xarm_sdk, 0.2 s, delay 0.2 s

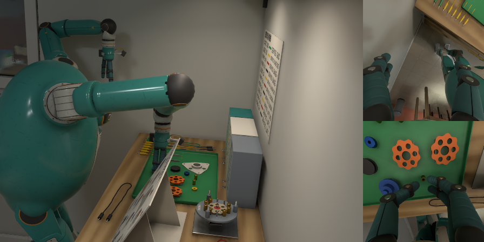R 358 -144 73, -1 -4 -100, -50 -87 4, 15, tips 0 -17 145, 12 15 146, -12 16 147. L 253 375 299, 0 0 -100, 0 -100 0, 126, tips 0 75 145, 12 -74 147, -12 -74 147. Base. Camera -59 -1386 691, 35 88 -31, 94 -34 7
right.set_servo_cartesian([357.6, -144.4, 72.5, 177.5, -0.7, -29.7])
right.set_gripper_position(102)
right.move_thumb(0.0, -16.7, 145.2)
right.move_index(11.5, 15.0, 146.4)
right.move_middle(-11.5, 16.0, 146.7)
left.set_servo_cartesian([252.6, 375.5, 298.8, -179.9, -0.1, 0.0])
left.set_gripper_position(850)
left.move_thumb(0.0, 75.1, 145.4)
left.move_index(11.5, -74.0, 146.6)
left.move_middle(-11.5, -74.0, 146.6)
base.move(0.0, 0.0, 0.0)

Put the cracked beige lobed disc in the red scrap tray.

right.set_servo_cartesian([357.4, -144.6, 75.2, 177.4, -0.6, -29.7])
right.set_gripper_position(162)
right.move_thumb(0.0, -26.7, 148.2)
right.move_index(11.5, 25.0, 148.9)
right.move_middle(-11.5, 25.0, 149.2)
left.set_servo_cartesian([252.6, 375.6, 298.6, -179.9, -0.1, 0.0])
base.move(-0.2, 0.1, 0.0)
